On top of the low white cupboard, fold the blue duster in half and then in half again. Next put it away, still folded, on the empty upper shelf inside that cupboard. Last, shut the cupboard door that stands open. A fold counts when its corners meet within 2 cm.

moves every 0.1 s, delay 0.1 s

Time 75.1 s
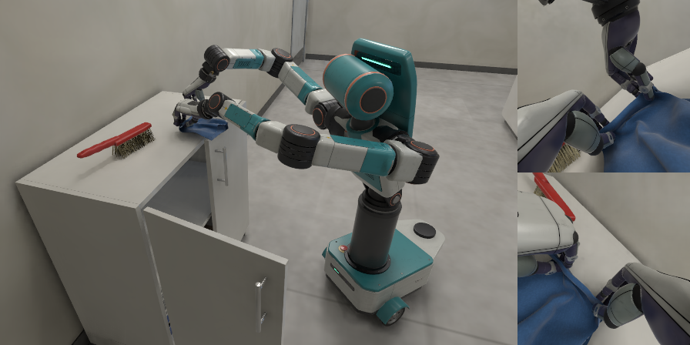C533 R440629559507600495401508513000t518537623i522553621m504551620r488552618l474553607e523597613 L433629536454584529572554456000t517464624i521448620m504449620r488448618l474446607e527607449

R486504505500500499500 L486504504502500504500e498509512
R486504504500500498500 L487505503502500503500e498509511
R492501502 L493502502e499505507
R498500501 Le501501501
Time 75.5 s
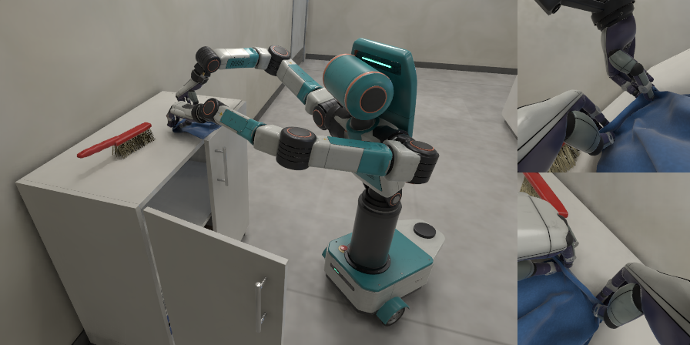C533 R434631561510599495401510513000t518537623i522553621m504551620r488552618l474553607e520594610 L427631537450581531568559458000t517464623i521448620m504449620r488448618l474446607e526611455

L500500500
hold
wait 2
R499499500t496500499i499506502m500509504r500507502l499504501 L499499501501500501500t498503498i500490502m500488503r500490502l498491501
R498499500t496497499i499511503m500514504r500510502l499509501 L498498501t498507498i500484503m500482503r500492501l497485501
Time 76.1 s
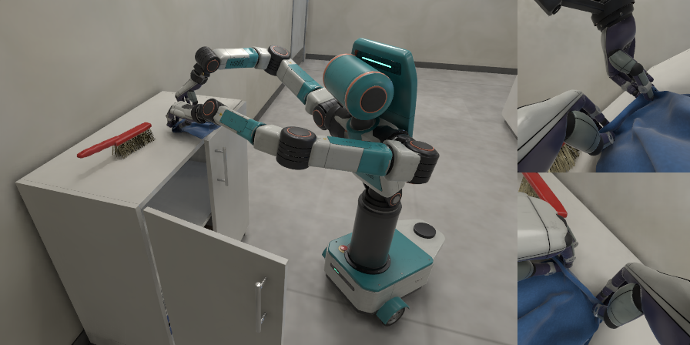C533 R434631561509599495401510513000t518537623i522553621m504551620r488552618l474553607e520593609 L427631537449581531568559458000t517464623i521448620m504449620r488448618l474446607e526611455

R497499501t496492498i498515502m500514502r500509501l498511501 L498497501t497512498i500480503m500483502r500489501l499489501
R498499501t499490500i500511501m500511500r500508500l499510500 L499496502t499514499i500488501m500489500r500488500l500491500
R498499500t500489500i500510500m500509499r500509500l500509500 L499497502t499516500i500492500m500492500r500485500l501492499
R498499500t501489501i501508500m500510500r500510500l500512499 L498498501t500517500i500493500m500491500r500487500l501491499
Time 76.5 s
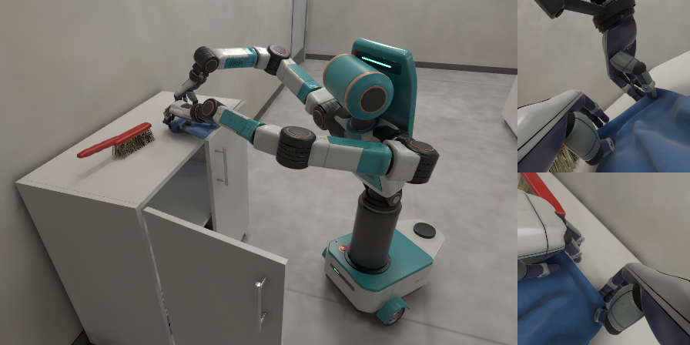C533 R433631562509599495401510513021t514531621i520568623m504566623r488563619l472565608e519593609 L426630538449580532568560458028t514473621i521428623m504430623r487435619l472432608e526611456

R498499500t501489500i500509499m500510500r500511500l501510499 L498498501t500517500i500494500r500490500l500490499
R497499500r500511500l500509499 L499498502t500515500r500495500
R497499500r500507500l500506499 L498499501l499496499
R498498501t500498500 L498498500
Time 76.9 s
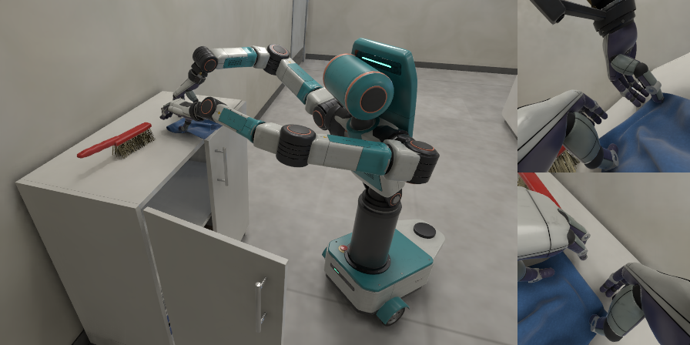C533 R431631562509599495401510513045t515518622i521578623m504578623r488576619l473577607e519592608 L425628539449580532568560458049t514485620i521421623m504421623r487421619l473421607e526611458

R499489501 L501490500t500507501
R500479500 L505481499t500505501
R505473498500500502500 L511475496499500499500t500498501
R511475497501500504500 L516477492498500498500t500493501
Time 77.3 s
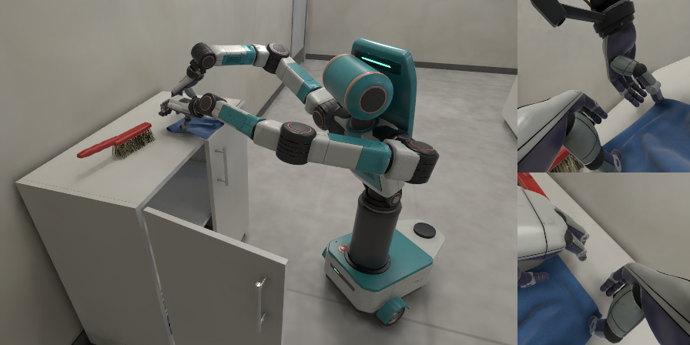C533 R431626562509599495401510513048t515516622i521579623m504579623r488579619l473581607e519590607 L425624539449580532568560458056t515493621i521421623m504421623r487421619l472419607e527609458

R522484494502499509500 L524487486497500495500t500492501
R532494490502498513500 L531497481496500492500
R537500488502498516500 L534503479495500492500
R538502488503498516500 L534504480495501492500
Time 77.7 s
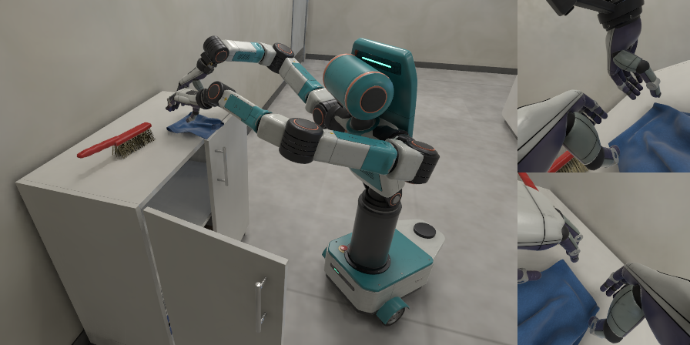C533 R439619559496600498401497512048t515516622i521579623m504579623r488579619l473581607e524594612 L435619532455585528572553456049t515485622i521421623m504421623r487421619l472419607e529602447

R538503487503498516500 L530504482495501492500
R537502487503497515500 L524503486496500493500
R531502489502498513500e480563491 L513502492
R523502493502499509500e491534493 L504500497499500498500
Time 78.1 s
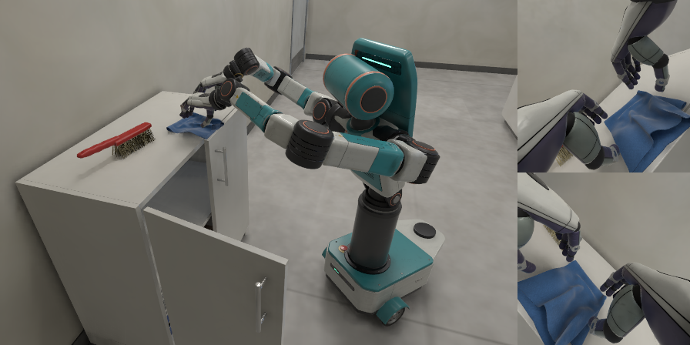C533 R455619554471596501405471507048t515516622i521579623m504579623r488579619l473581607e521622617 L448620524464591522577542452048t515484622i521421623m504421623r487421619l472419607e532598435

R513502498502500504500
R504500500
hold
R500500499 L500500499
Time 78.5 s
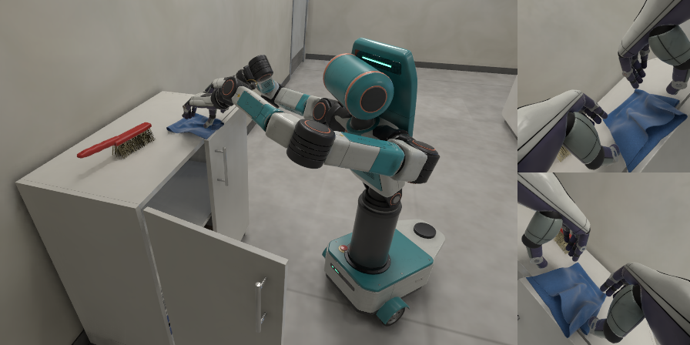C533 R461620552462593503408462506048t515516622i521579623m504579623r488579619l473581607e519632615 L450621524465591521578541452048t515484622i521421623m504421623r487421619l472419607e532598435

hold
R500500498 L500500499
R498503491500499501500 L501505499
R496505483500498502500 L502511499e500502497
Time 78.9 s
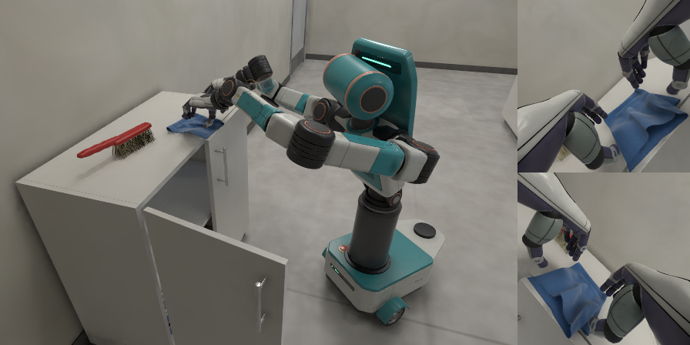C533 R460620551463593503407463506048t515516622i521579623m504579623r488579619l473581607e519630616 L449621524465591521578540452048t515484622i521421623m504421623r487421619l472419607e532598435

R495507481500498503500 L502513500
R496508483500498502500 L501511500
R497510489 L501510501
R498511494499499501500 L501508500
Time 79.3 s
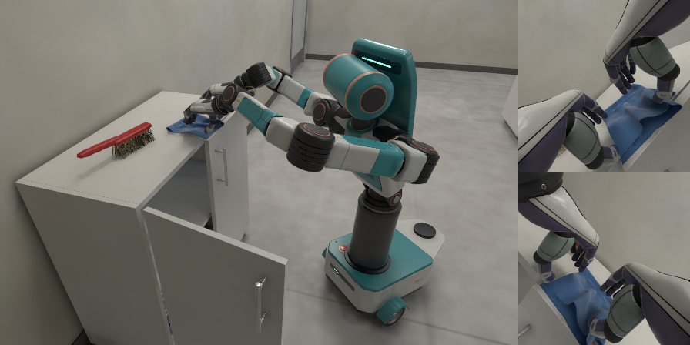C533 R458623544460592502409460503048t515516622i521579623m504579623r488579619l473581607e524614618 L450626523465591521578540452048t515484622i521421623m504421623r487421619l472419607e532599434

R499511498 L500507500
R499510500 L500506500
R500509500 L501505500
R500509500e495519497 L500505500
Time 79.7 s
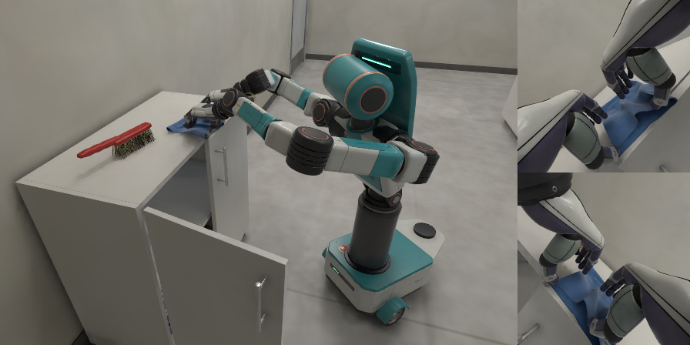C533 R457628542459591501409459503048t515516622i521579623m504579623r488579619l473581607e522620617 L450629523465591521578541452048t515484622i521421623m504421623r487421619l472419607e532601433

R501505502e497518498 L500503500
R501502505e497522497
R502502507e495529493
R503501510t499497501e497535494 L500501501
